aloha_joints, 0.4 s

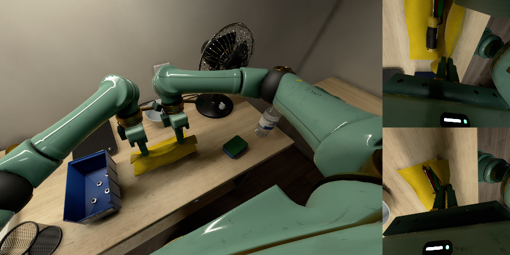R joints 79 31 -84 97 131 -119 16, 413 -128 121, -27 -1 -96, -96 0 27, 6. L joints 69 7 -68 82 129 -139 34, 414 0 126, -26 0 -96, -96 0 26, 4. Torso joints 401. Base. Head -25 50. Camera 115 -33 554, 58 -27 -77, -42 -91 0
[1.197, 0.117, -1.190, 1.431, 2.259, -2.428, 0.596, 0.04, 1.377, 0.536, -1.462, 1.684, 2.287, -2.077, 0.285, 0.06, 0.401, 0.000, 0.000, 0.000, -0.437, 0.871]

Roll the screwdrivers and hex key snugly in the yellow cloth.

[1.204, 0.118, -1.200, 1.435, 2.276, -2.426, 0.607, 0.00, 1.377, 0.539, -1.462, 1.688, 2.295, -2.076, 0.286, 0.06, 0.401, 0.000, 0.000, 0.000, -0.436, 0.871]
